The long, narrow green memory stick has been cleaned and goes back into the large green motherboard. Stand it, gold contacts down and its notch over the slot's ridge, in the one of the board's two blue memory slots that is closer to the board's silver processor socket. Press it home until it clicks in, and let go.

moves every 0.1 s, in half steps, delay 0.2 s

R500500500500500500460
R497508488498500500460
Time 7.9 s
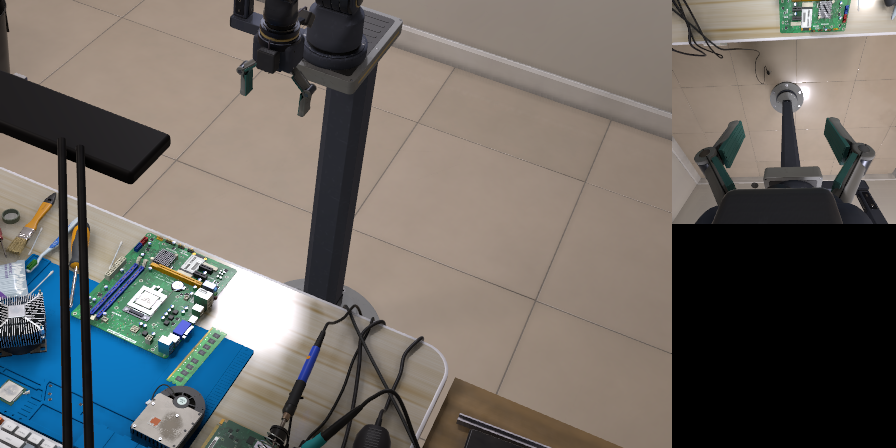C543 R498748582500600500409500541096e520648639

R490520469496500502460
R486532451492502503500
R483542440491502505500
R478548430489500505460
R477550422487500506460
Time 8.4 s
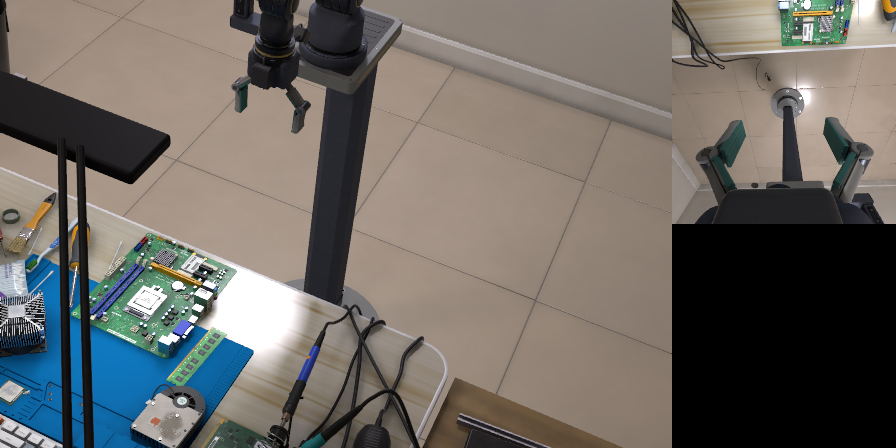C543 R496753574498600496409500542092e518649633

R476552420487502506460
R474554420487502506465
R474554420487502508500
R476552418485502508500
R476552418485502506500
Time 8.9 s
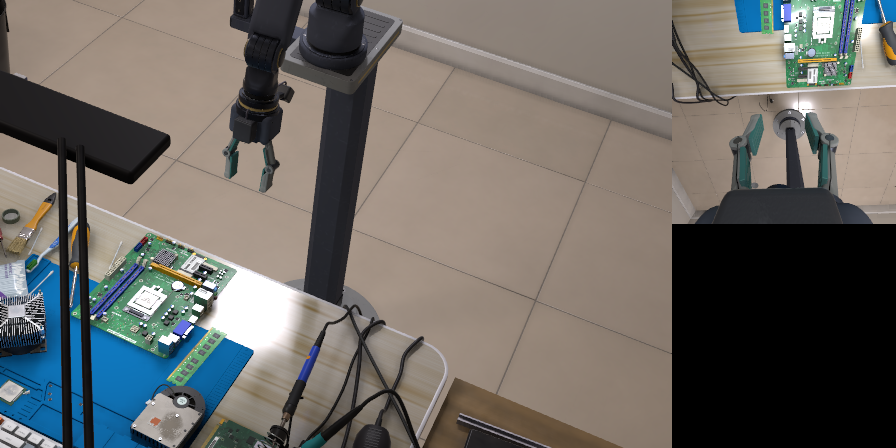C543 R489768553493599486410500543049e511657612

R474552418487502506500
R474552418487502508500
R476552420487500508500
R476554420487500506500
R474554420487502506500
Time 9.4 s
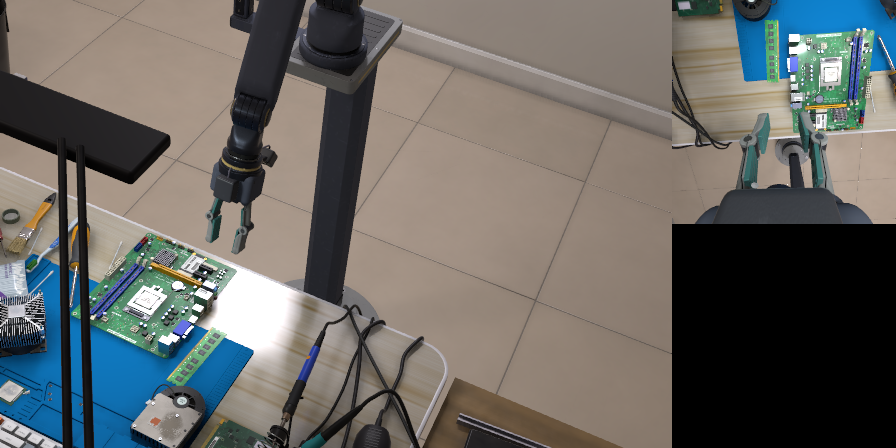C543 R483783531487596475410499544037e507671593

R474554420487502506500
R477558424487502506500
R480558434489500505500
R486552447493500505500
R490544465494500503500
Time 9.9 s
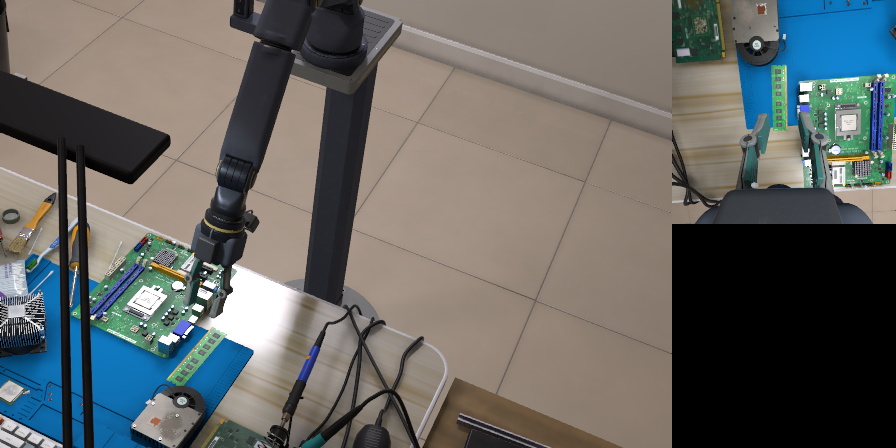C543 R475800508482592464411500545037e504695577

R493536479
R495522489
hold
hold
R500504500
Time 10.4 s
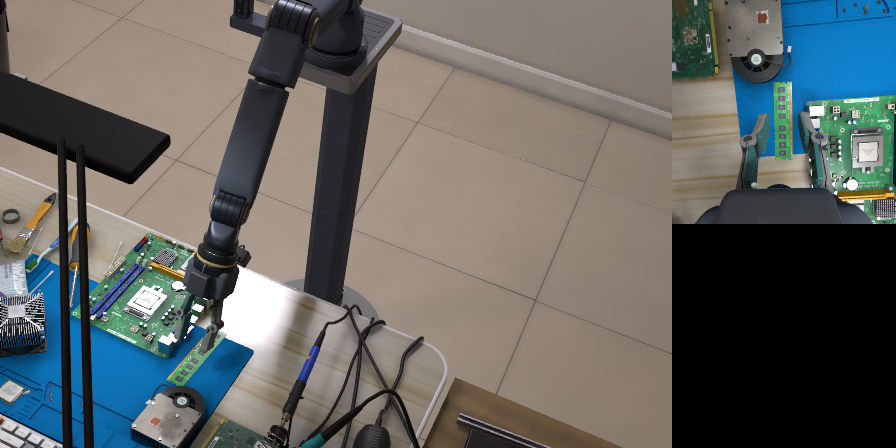C543 R474808502481591462411500545037e503704573

R502522498500502500500
R502538498500504500500
R502540498
R502532500
R500522500
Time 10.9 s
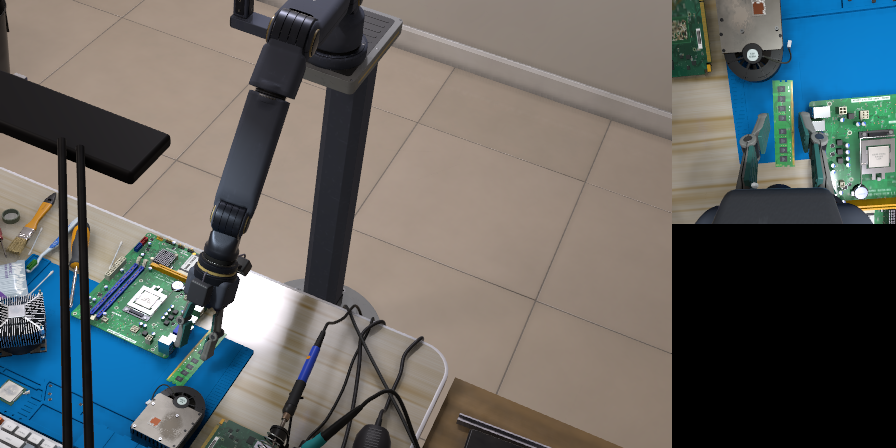C543 R474814502480591463412500547037e504708572

R500514500
hold
hold
R500504500500500500490
hold
hold
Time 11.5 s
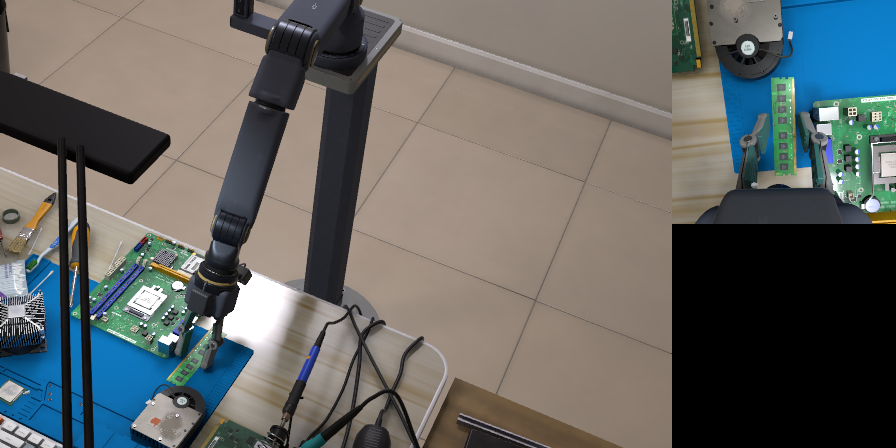C543 R474818502480590462412500547037e504712571

hold
hold
R500504502
hold
hold
R500496502
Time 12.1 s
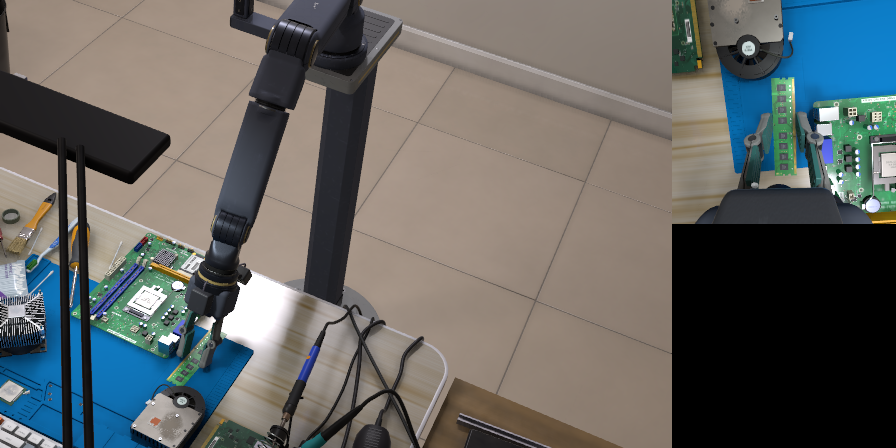C543 R474818502480590462412500547030e504712571

R500478502
R500456500
R500444500
R500454500
R500478500
hold
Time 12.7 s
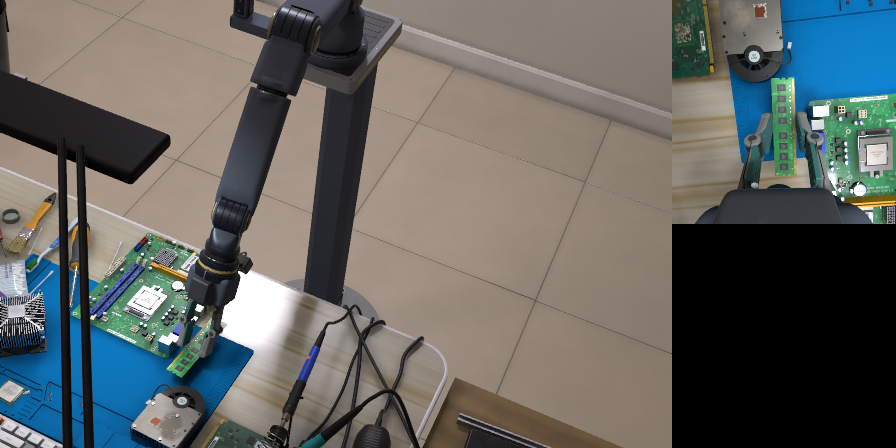C543 R474810502480590462412500547030e504705573

hold
R505498505500492500500
R512498513500480500500
R516498520500472500500
R523498525500464500500
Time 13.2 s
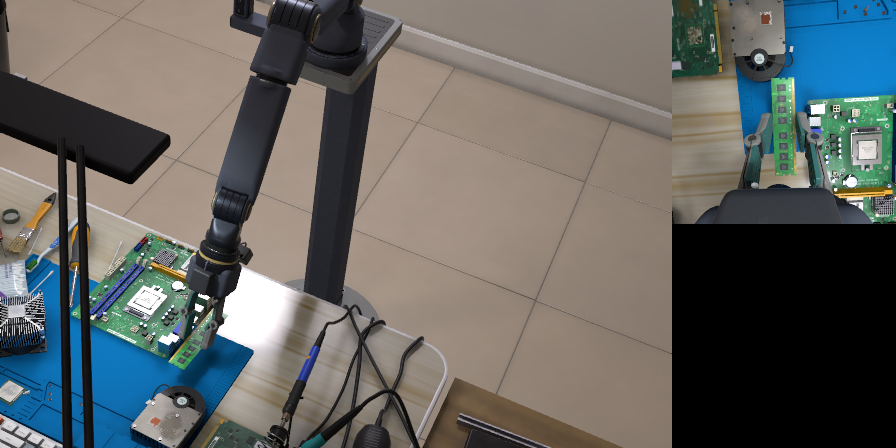C543 R475807503482590462410500543030e504703574

R526496531500456500500
R528496535502450500500
R531494537502448498500
R533496536500448498500
R533498536500448500500
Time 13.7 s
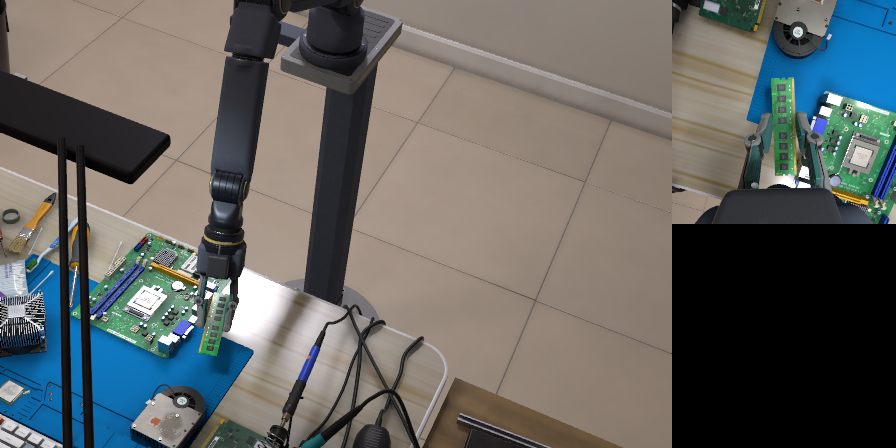C543 R482806511498591458400499504030e492697581

R531498539500448500500
R531500539502448498500
R531502539502448498500
R531502539500448498500
R533504540500448498500
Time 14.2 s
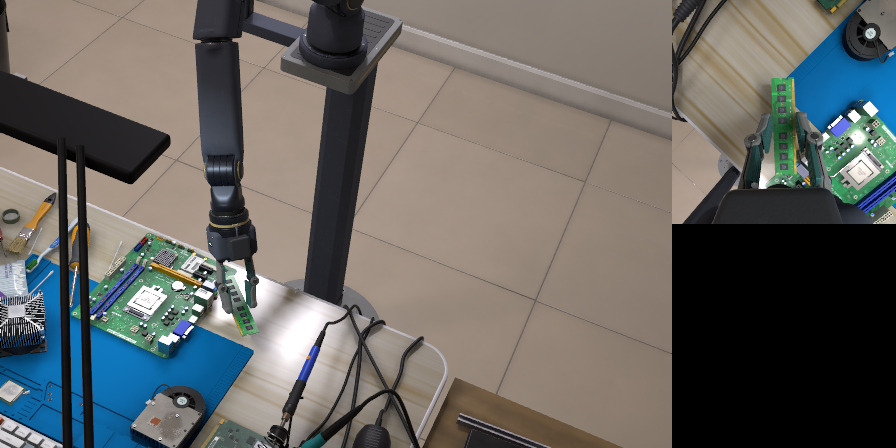C543 R491805521518591462410500456029e475697591

R536514546500448500500
R540526552500448500500
R538530548500456500500
R533530544502464500500
R528526535502472498500
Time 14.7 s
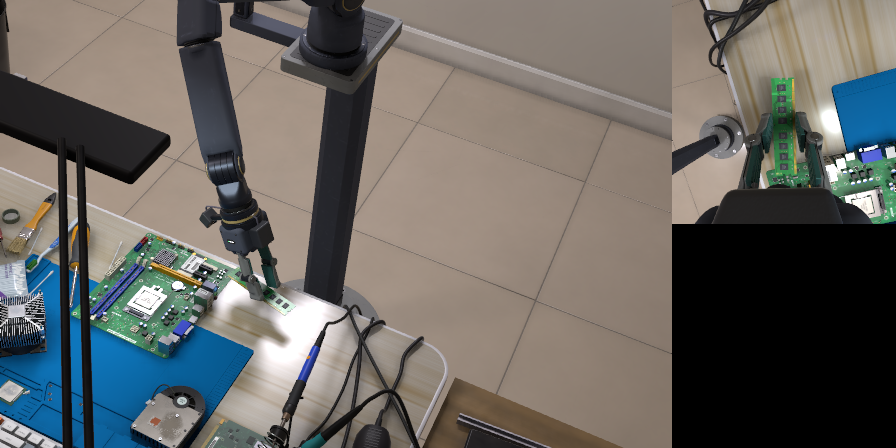C543 R501809534534591475442499418029e465704598

R519520524500480498500
R510510513
hold
hold
hold
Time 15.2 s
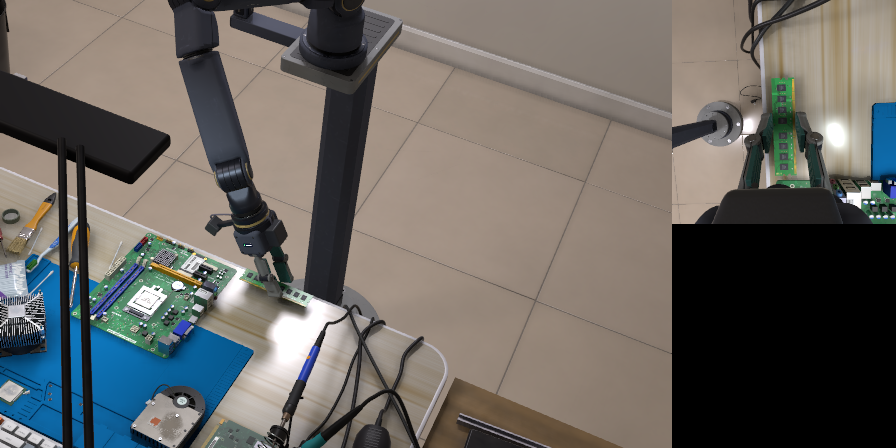C543 R506814541539590482459500409029e463709598

R503504510
R508508519
R511510525
R513510525
R510512519
R505514511
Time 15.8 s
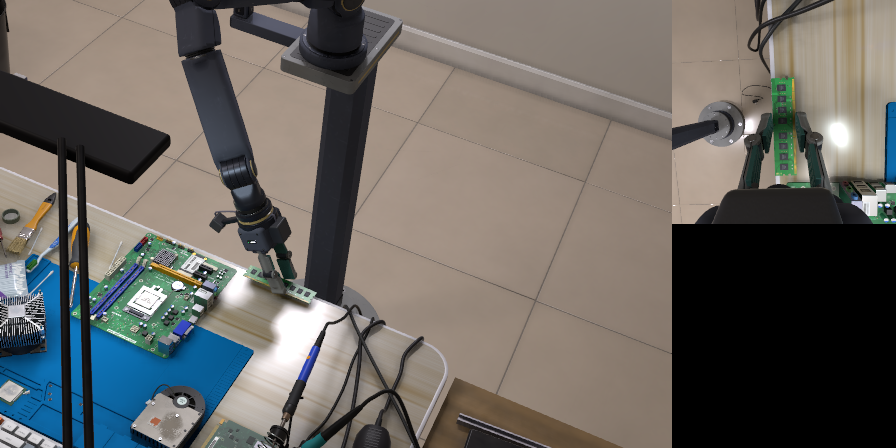C543 R508816545539590482459500409029e463708598

R503512506
R500508500
R500504498500498502500
R500502500
R500502500500500500500
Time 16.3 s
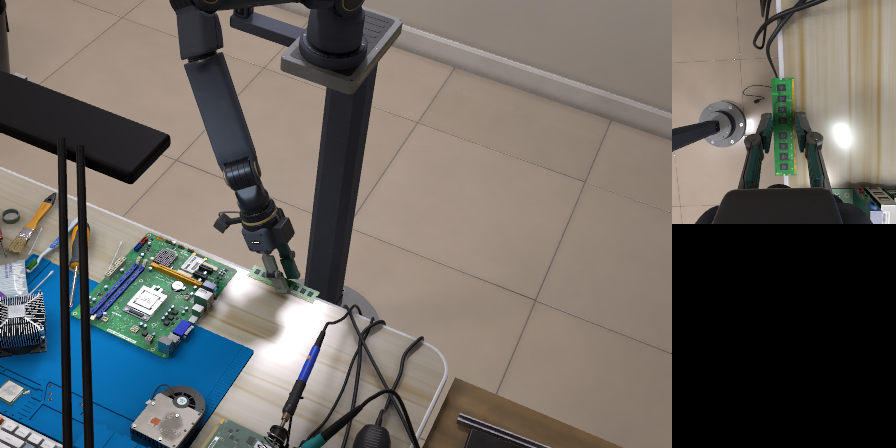C543 R509819547539590482459500409029e464709597

hold
R500502500500500500507
hold
hold
hold
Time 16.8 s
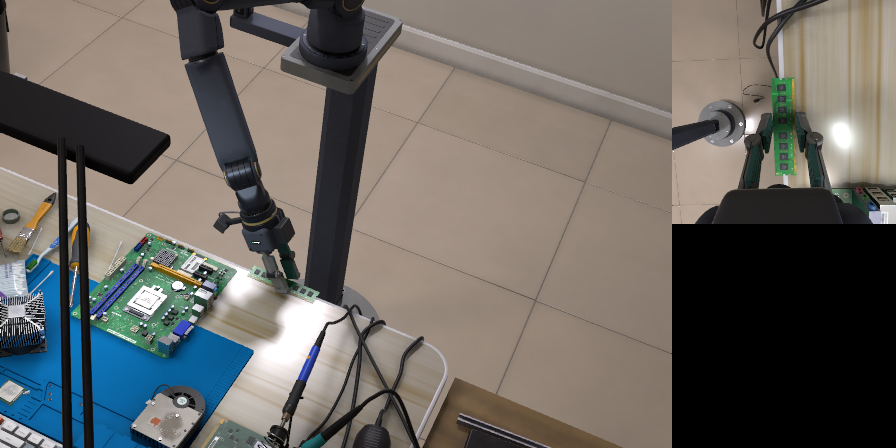C543 R509819547538591482459500409029e464708597

hold
hold
R498500500498500502500
R498502502491500511500
R501504506482500520500
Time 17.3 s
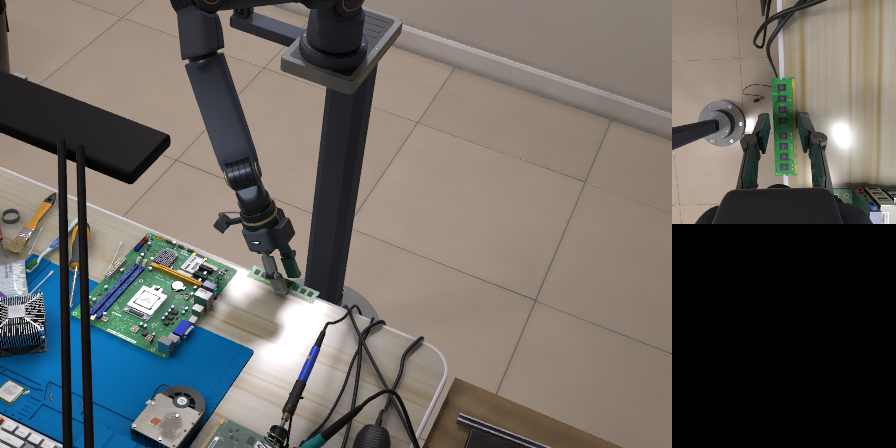C543 R509819547538591482459499409036e464708597

R503502508479502525500
R503498506479504525500
R500496502477504525500
R498498500477504525500
R498498500477506525500
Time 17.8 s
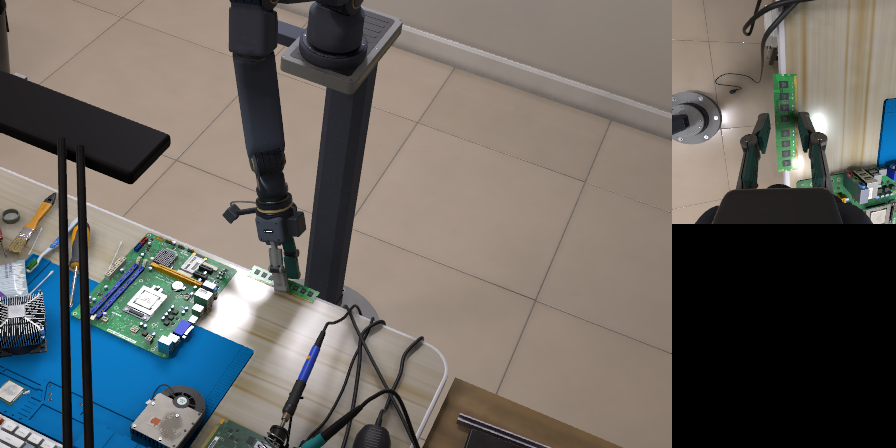C543 R510819549520592466460476412036e487695584

R498500502477506527500
R498502504477506527500
R500504504477508525500
R500504502477508525500
R498504504477508525500
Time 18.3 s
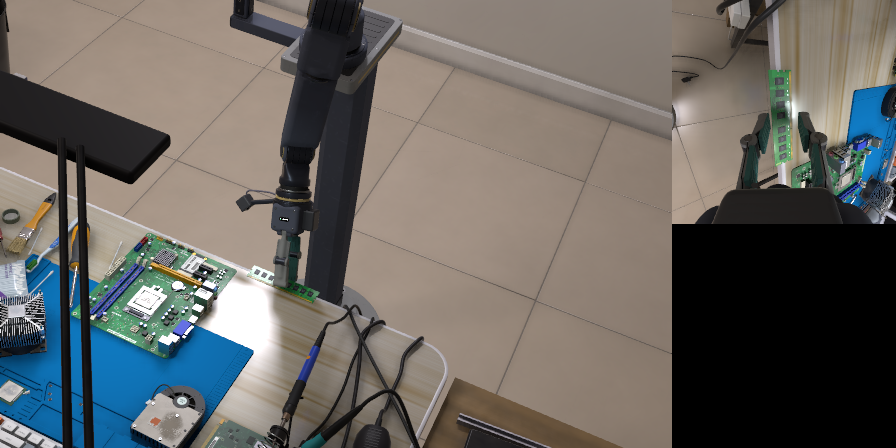C543 R509819549494582444465445424037e523698573

R498502504477510523500
R500502502474512521500
R500502502474512521500
R500502504478510521500
R500500502487506512500
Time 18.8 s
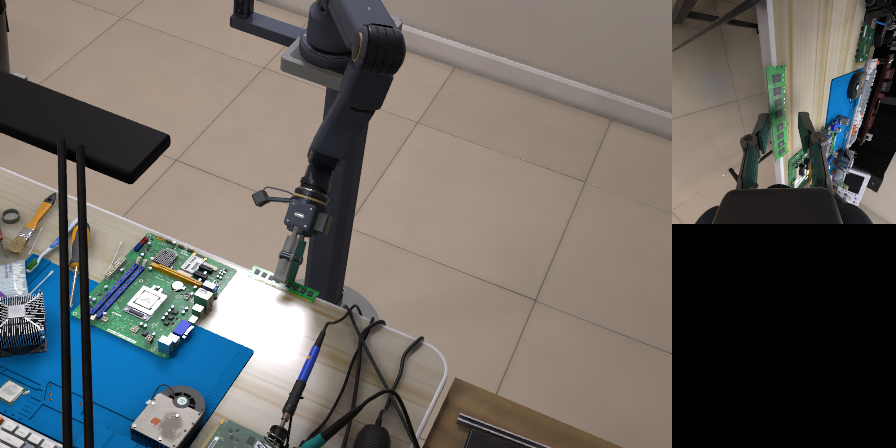C543 R509819550472564428474423442037e540713570

R500500500495502505500
hold
hold
R500500500500500498464
hold
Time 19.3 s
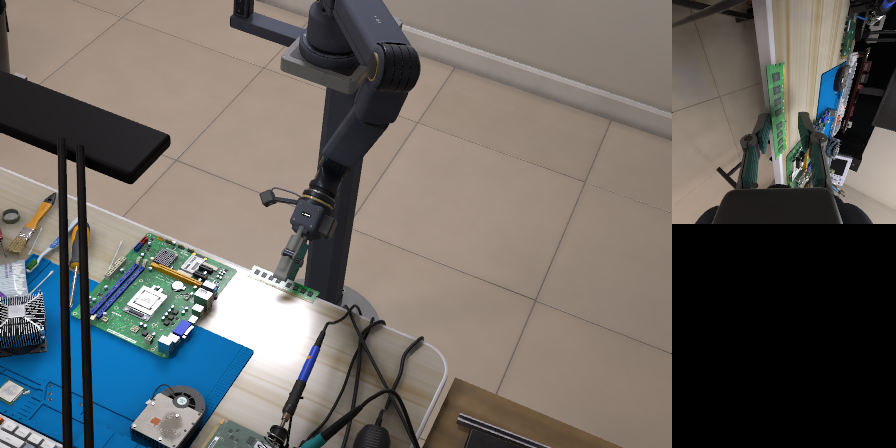C543 R509819550466557425477418448036e544717570

hold
hold
hold
hold
hold
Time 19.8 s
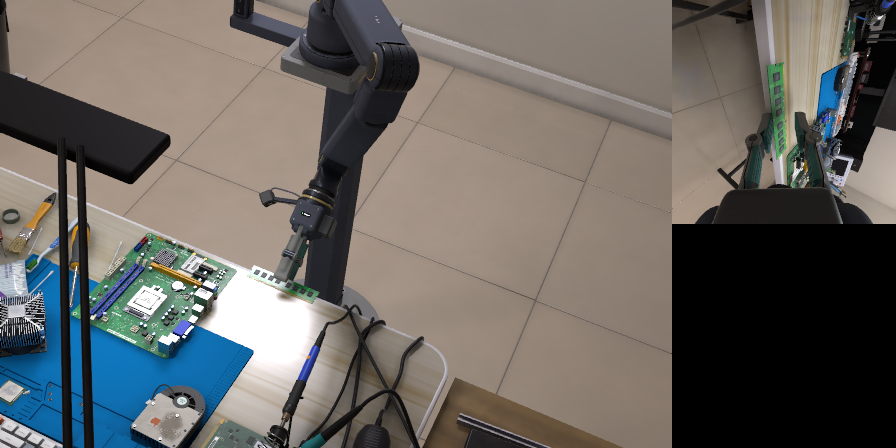C543 R509819550467557425476418448024e544717570

hold
hold
hold
R500500502502500500500
R502492500510500497500
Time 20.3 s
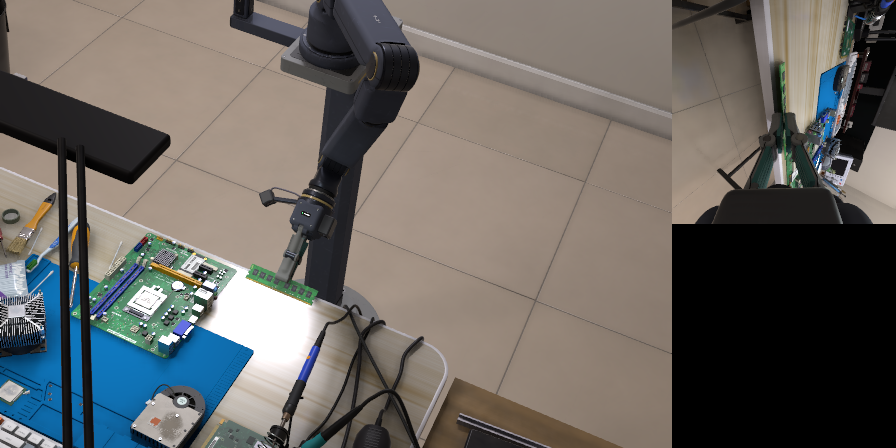C543 R509819550467557425476418448002e544717570

R502486498519500494500
R499484494525500489500
R497488492531500486500
R497490492534500484500
R497492492536500484500
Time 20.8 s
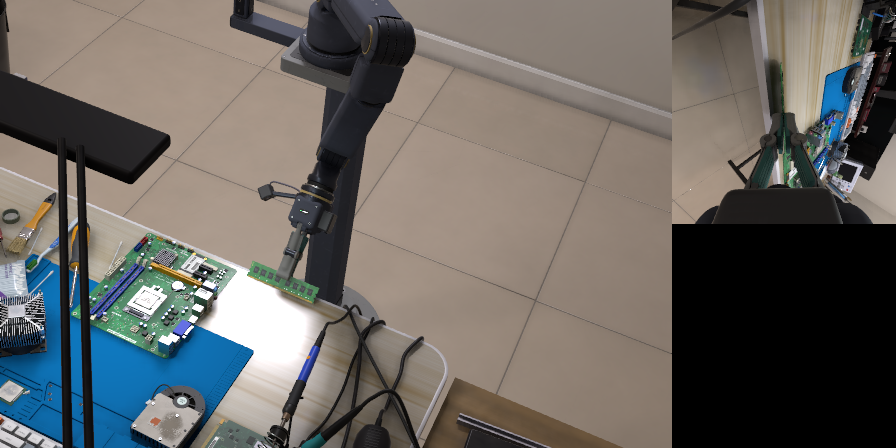C543 R509816549471570434471428437001e541707572

R495494493536500484500
R495496493536500484500
R497496490534500484500
R497496490534500484500
R495498491536500484500
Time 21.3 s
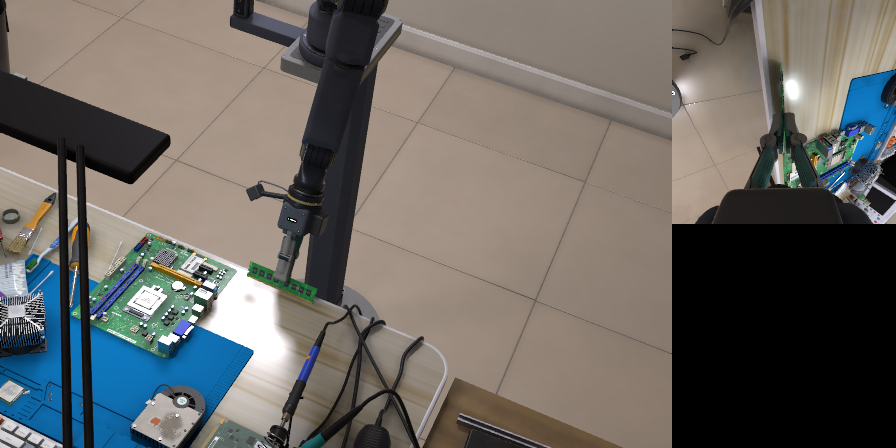C543 R508814547483591462463458417001e529690577

R495502493537500486500
R495504493535500486500
R497502492532500484500
R498500496519500490500
R500502500506500497500
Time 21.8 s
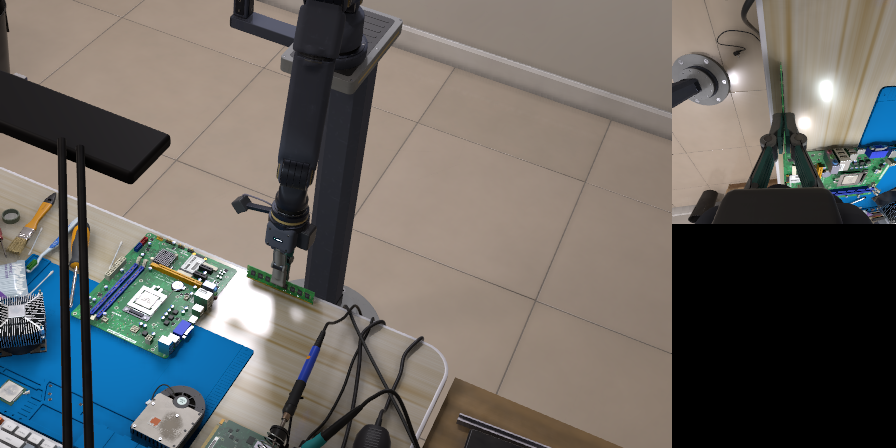C543 R506814544497600494459494409001e515689578

hold
R500500500
R500500500500500500514
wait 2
R500504500
R500508500500500500505
R500514502500500500504
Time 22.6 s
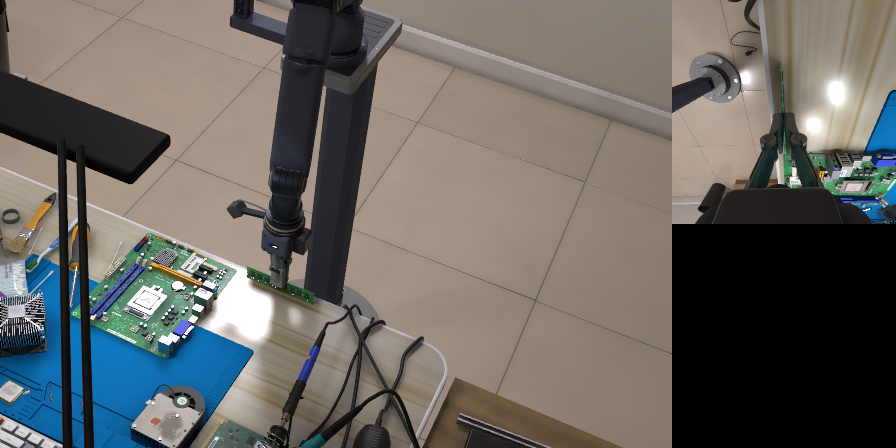C543 R506814544500600500459500409002e512691577

R502516502
R500514502
hold
hold
hold
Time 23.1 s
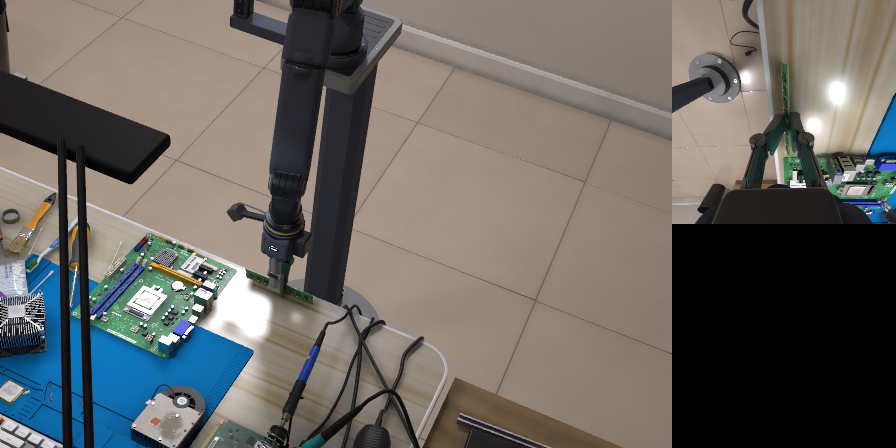C543 R506816544500600500459500409010e511692576

hold
hold
R502500500500500500494
hold
R500500500
hold
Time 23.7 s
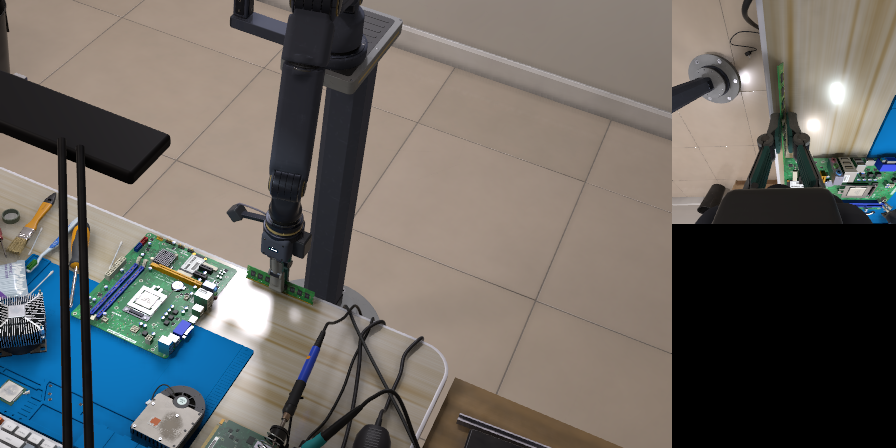C543 R506817544500600500459500409006e512693576

hold
hold
R500496500
R500480500
R498460498500502500500
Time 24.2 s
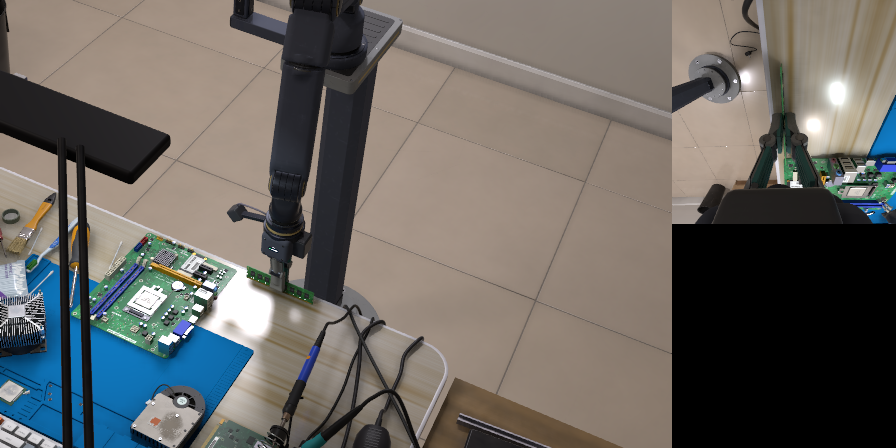C543 R506817544500600500459500409003e511693576

R486444498500512500500
R469440496500524500500
R451458494500536500500
R437482491500546500500
R432496488500552498500e478510499
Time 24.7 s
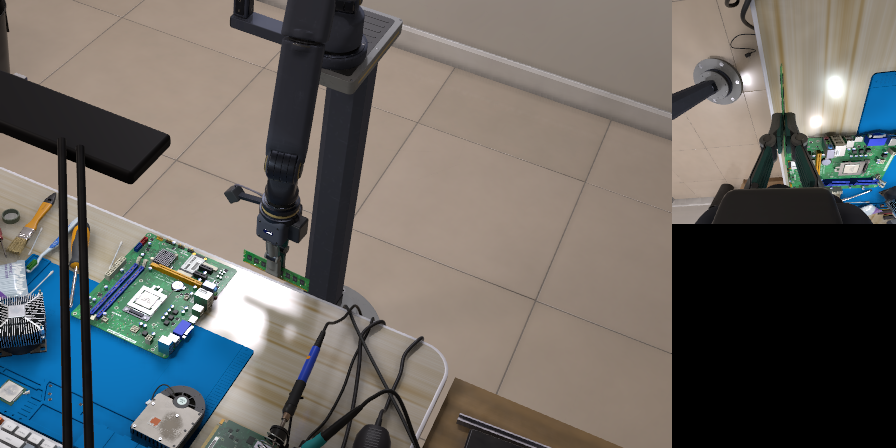C543 R503805543500600499451499413002e511684581

R430500488498552500500
R430500490498552500500
R430500490498552500500
R432500490498552500500
R430500490498552500500
